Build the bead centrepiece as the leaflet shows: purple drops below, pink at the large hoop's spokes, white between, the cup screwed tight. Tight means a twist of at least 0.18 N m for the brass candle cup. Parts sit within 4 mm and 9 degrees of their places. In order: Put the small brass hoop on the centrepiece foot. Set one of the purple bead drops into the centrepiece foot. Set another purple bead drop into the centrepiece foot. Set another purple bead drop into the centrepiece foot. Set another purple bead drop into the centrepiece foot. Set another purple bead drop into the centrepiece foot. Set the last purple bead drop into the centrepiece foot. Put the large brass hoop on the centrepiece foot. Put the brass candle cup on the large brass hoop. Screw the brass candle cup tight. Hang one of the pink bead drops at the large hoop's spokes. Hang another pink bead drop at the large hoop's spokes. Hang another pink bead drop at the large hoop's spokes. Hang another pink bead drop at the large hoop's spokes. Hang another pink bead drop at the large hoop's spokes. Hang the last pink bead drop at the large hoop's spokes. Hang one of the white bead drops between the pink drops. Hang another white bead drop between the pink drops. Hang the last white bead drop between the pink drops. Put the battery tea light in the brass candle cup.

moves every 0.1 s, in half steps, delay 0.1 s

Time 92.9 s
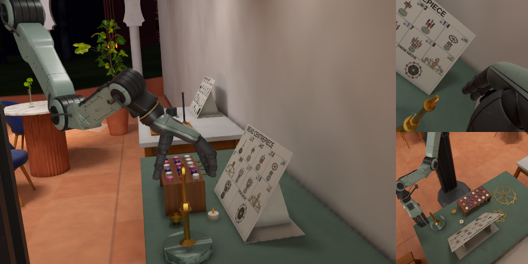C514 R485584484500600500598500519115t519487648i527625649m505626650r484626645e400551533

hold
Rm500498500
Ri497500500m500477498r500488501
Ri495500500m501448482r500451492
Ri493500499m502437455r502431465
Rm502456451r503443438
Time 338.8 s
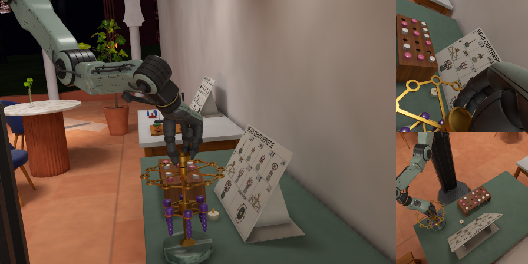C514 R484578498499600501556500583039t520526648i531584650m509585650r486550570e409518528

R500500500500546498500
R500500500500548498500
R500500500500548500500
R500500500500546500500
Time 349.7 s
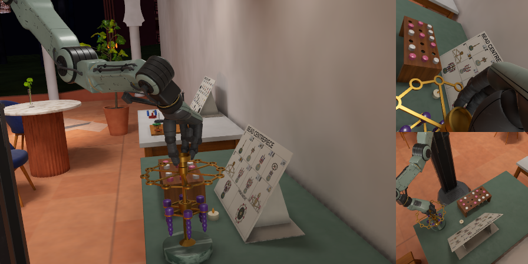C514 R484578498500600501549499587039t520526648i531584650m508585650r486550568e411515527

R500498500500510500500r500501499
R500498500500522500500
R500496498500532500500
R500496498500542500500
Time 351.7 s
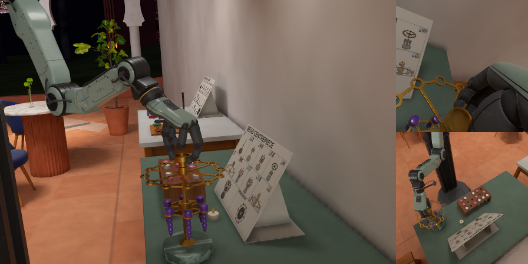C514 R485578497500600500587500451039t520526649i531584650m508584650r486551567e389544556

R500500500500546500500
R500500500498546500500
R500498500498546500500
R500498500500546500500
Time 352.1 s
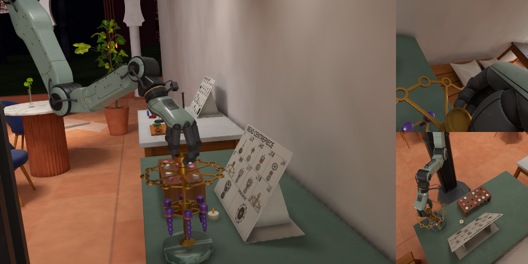C514 R485578497501600500564499423039t520526649i531584650m508584650r486551567e390544560

R500500500500548502500
R500500500500548502500
R500498500500546500500
R500498500498546500500
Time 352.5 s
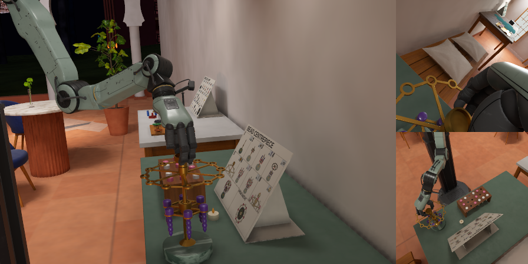C514 R485578496501600500532500405039t520526649i531584650m508584650r486551567e395543561

R500500500498546502500
R500500500500546502500
R500500500500548500500
R500500500500548500500
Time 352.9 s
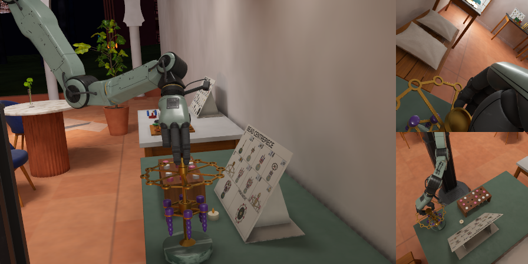C514 R485578496501600500496500400039t520526649i531583650m508584650r486551567e402539561

R500500500500546502500
R500500500500546502500
R500500500500546500500
R500498500500546500500
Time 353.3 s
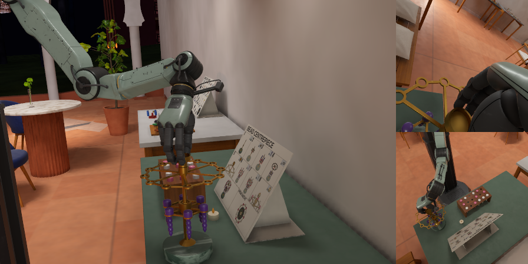C514 R484578496501600499460500408039t519526649i531583650m508584650r486551567e412532559

R500498500500546502500
R502500500500546502500
R500500498502548500500
R500498498502546500500
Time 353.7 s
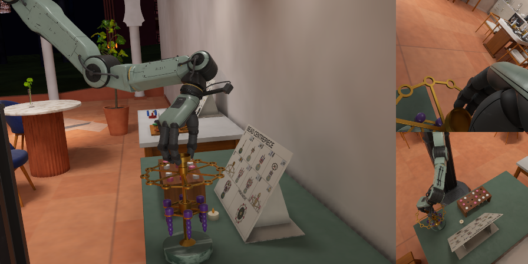C514 R484578496500600499430499428038t519526649i531583650m508584650r486551567e422523555

R500498498500536500500
R500498498500526500500
hold
hold
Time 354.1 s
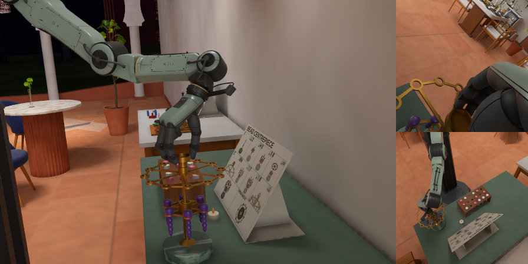C514 R484578496500600499415500448038t519526649i531583650m508584650r486551567e429513550

R500498500500500500500t503510498i499496499
hold
hold
Rt502507499i499497500m500497499
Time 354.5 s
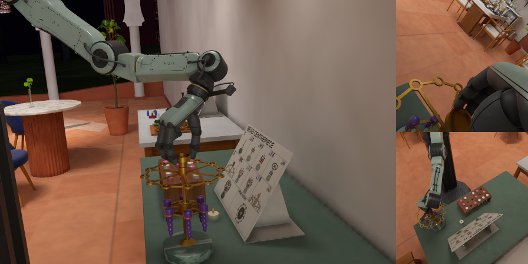C514 R484578496500600499415500448039t519526648i530584650m508584650r486551567e429512550

Rt500502500i500499500m500499500
Rt500499500i501500500m500501500
R500500498i500501500
Rt500499500m500501500
Ri500501500m500501500
Rt500497500i500503500m500503500
Rt500494500i500507500m500507500r500499504
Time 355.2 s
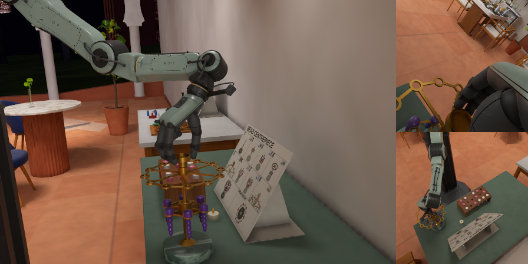C514 R484578496500600499415500448043t519523649i531585650m508586650r486551567e430512550

Ri500507500r500499506
Rt500498500m500504500r500499507
Rr500499507
Rr500499506
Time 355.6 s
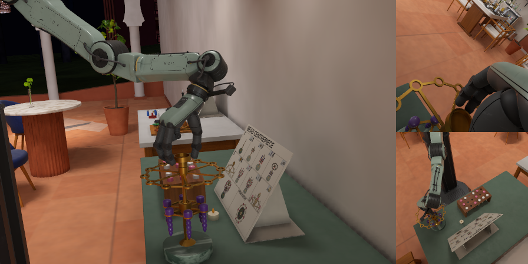C514 R484578496500600499415500448055t519518649i531593650m508593650r486550574e430512550

Rr500499504
Rr500499502
hold
hold
R500500502500484500500
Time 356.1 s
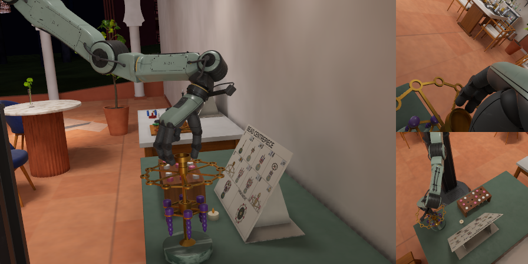C514 R484578496500600499415500448055t519519649i531593650m508593650r487548579e430512550

R500500502500468500500
R498500502500454500500
R500498500500444500500
R500500500500436500500
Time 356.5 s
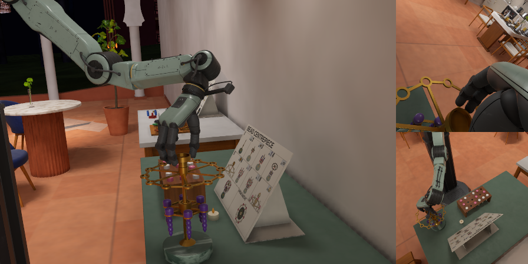C514 R484578496500600500432500427055t519519649i531593650m508593650r487548579e424520554

R500502502500432498500
R498502502500428498500
R498500500498428500500
R498500500498428500500
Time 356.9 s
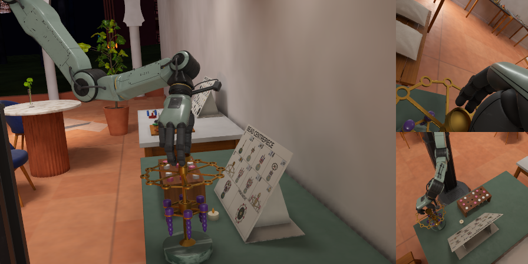C514 R485578496500600500479500402055t519519649i531593650m508593650r487548579e410534559

R500502500500428498500
R500502500502428498500
R500500500502430498500
R500500500500432498500
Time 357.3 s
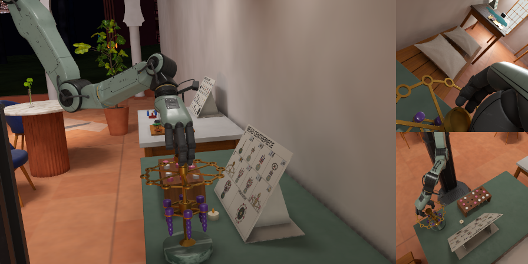C514 R485578497500600500535500406055t519519649i531593650m508593650r487548579e397542561

R500500500500434498500
R500502500502434498500
R500502500502434500500
R500500498502436500500
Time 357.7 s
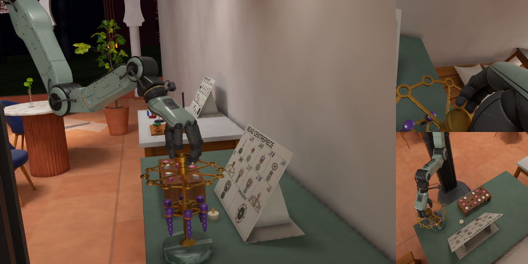C514 R485578497500600499577500436055t519519649i531593650m508593650r487548579e390544559

R502500498502436498500
R500502500502434498500
R500500500502432500500
R500500498504432501500
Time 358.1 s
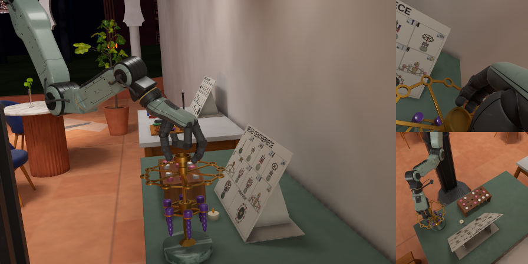C514 R485578497500600499598500482055t519519649i531593650m508593650r487548579e389543553

R500500498504430501500
R500500498502428500500
R502498500502428500500
R502498502502428502500
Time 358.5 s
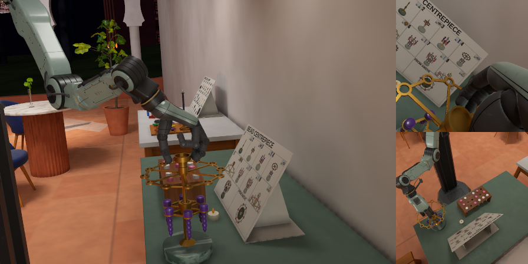C514 R484578497500600499594500535055t519519649i531593650m508593650r487548579e395536542

R500498500502430502500
R500498500502432502500
R500498500502442502500
R500496500502456500500
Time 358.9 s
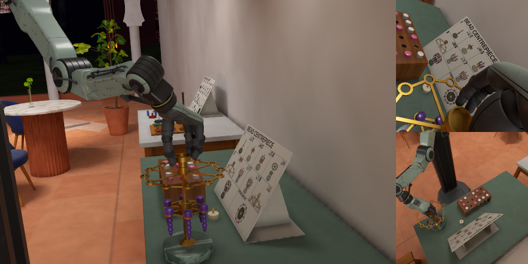C514 R484578498500600500562500578055t519519649i531593650m508593650r487548579e406523531

R498496502502472500500
R498498502
hold
hold
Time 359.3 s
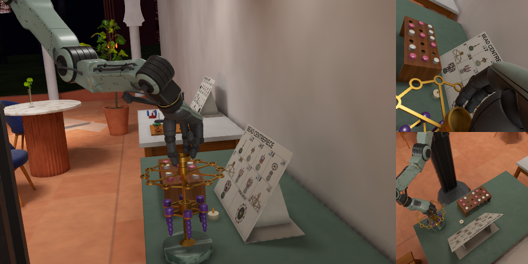C514 R484578498500600501548499588055t519519649i531593650m508593650r487548579e411515527

Rt501502500i500498500m500497500
Rt501506500i500494500m500494500
Rt500509500i500491500m500491500
Rt500511500i500490500m500490500
Rt500511500i500490500m500490500
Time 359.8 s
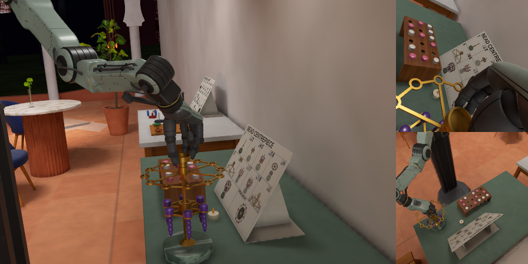C514 R484578498500600501548499588043t520524649i531587650m508587650r487548579e411515527

Rt500501499i500499499m500499499
Rt501505499i499498499m500498498r500500497
Rt501506498r500500496
Rt501508499i499495500m500495499
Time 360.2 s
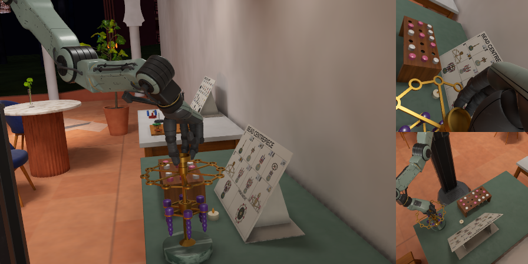C514 R484578498500600501548499587040t519525649i531585650m508585650r487548579e412515527

Ri500495499r500500497
Rr500500497
hold
Rr500501497
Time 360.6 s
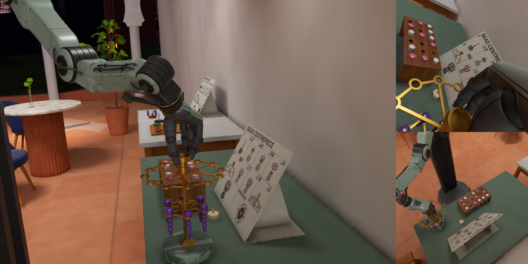C514 R484578498500600501548499587039t520526649i531584650m508584650r487548574e412515527

R498500500500502500500
R498500500500510500500
R500500498500522500500r500501498
R500500500500534500500
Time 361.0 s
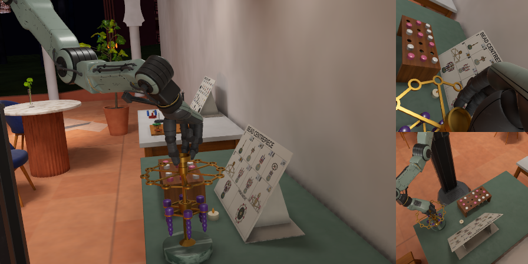C514 R484578498500600501551499586039t519526649i531584650m508584650r487549571e411516527

R498500500500544500500
R498500500500548500500
R500500500500546500500
R500500500500546500500
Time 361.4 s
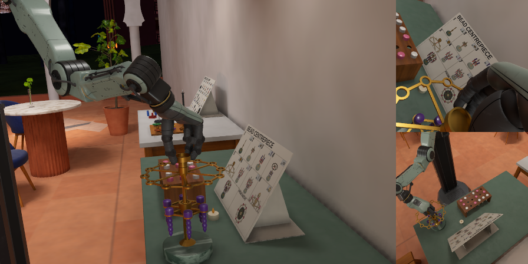C514 R484578498500600501575500566038t519526649i531584650m508584650r487550569e403526533

R500500500500548498500
R500500500500546498500
R500500500500546500500
R500502500498546500500
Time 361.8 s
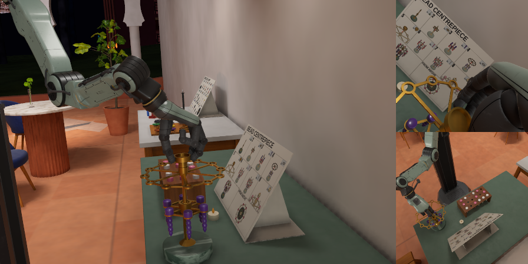C514 R484578498500600501594499535038t519526649i531584650m508584650r487550569e396534540

R500502500498548500500
R498500500500548500500
R498500500500546500500
R500502500498546500500
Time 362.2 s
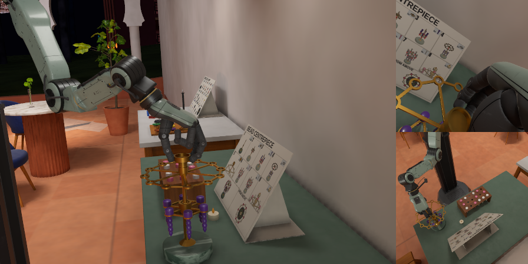C514 R485578497500600501600500498038t520526649i531584650m508584650r487550569e391540548

R500502500498546500500
R500500502500546500500
R500500502500546500500
R500500502498546500500
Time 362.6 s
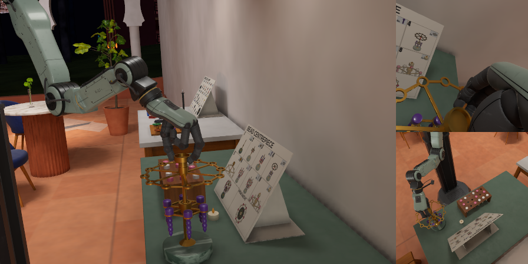C514 R485578497501600501593500463038t520526649i531584650m508584650r487550569e389543554

R500500502498548500500
R500500500500548500500
R500500500500546500500
R500500500500546502500
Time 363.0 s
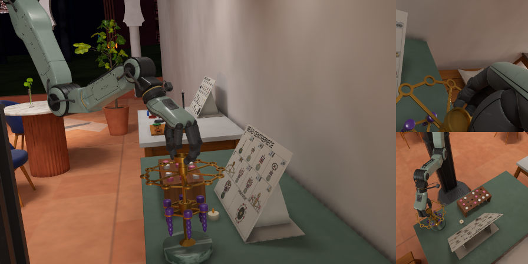C514 R485578497501600500573499432038t519526649i531584650m508584650r487550569e389545559

R500500502500546502500
R500500502498546500500
R500500500498548500500
R500500500500548502500
